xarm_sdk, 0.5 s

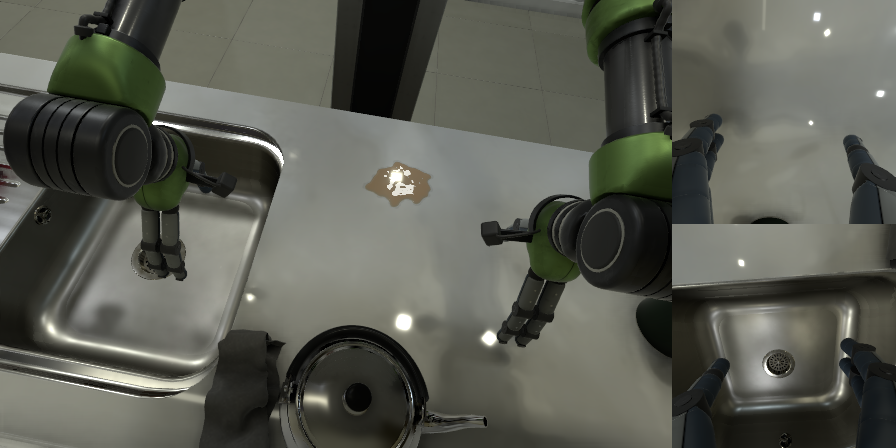R 603 -220 945, 1 0 -100, 100 3 1, 121, tips 0 -70 146, 12 69 147, -12 69 147. L 600 221 944, 0 0 -100, -100 0 0, 126, tips 0 75 145, 12 -74 147, -12 -74 147. Camera 849 -5 1410, -53 -3 -85, -17 98 6
right.set_servo_cartesian([603.2, -219.6, 945.5, 179.5, 0.0, 91.6])
right.set_gripper_position(818)
right.move_thumb(0.0, -69.6, 145.8)
right.move_index(11.5, 68.8, 147.0)
right.move_middle(-11.5, 68.8, 147.0)
left.set_servo_cartesian([600.0, 220.7, 943.7, 179.8, 0.0, -90.0])
left.set_gripper_position(850)
left.move_thumb(0.0, 75.2, 145.4)
left.move_index(11.5, -74.1, 146.5)
left.move_middle(-11.5, -74.1, 146.5)

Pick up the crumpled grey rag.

right.set_servo_cartesian([653.9, -191.5, 965.7, 170.3, 2.9, 123.0])
right.set_gripper_position(650)
right.move_thumb(0.0, -55.5, 145.5)
right.move_index(11.5, 55.9, 146.8)
right.move_middle(-11.5, 55.9, 146.8)
left.set_servo_cartesian([600.1, 220.8, 943.8, 179.9, 0.0, -90.0])
